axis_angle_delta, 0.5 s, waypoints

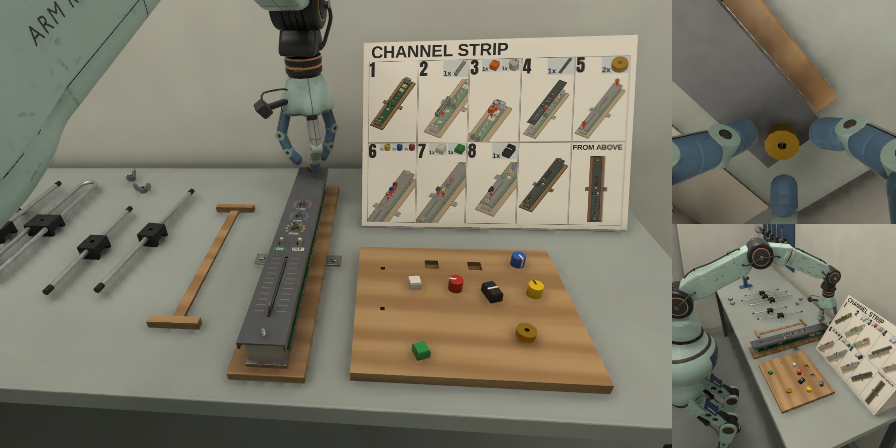R 634 102 67, 0 0 -100, 80 60 0, 37, tips 0 -27 146, 23 13 147, -23 13 147. Base. Camera -7 -226 404, 76 34 -56, 38 -92 -5

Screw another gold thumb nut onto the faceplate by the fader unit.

position: -0.2 -0.1 1.0; rotation: -0.01 0.01 1.00 1.0; gripper: 3.7; thumb: 0.0 0.0 -0.1; index: 0.0 0.1 0.0; middle: 0.0 0.0 0.0
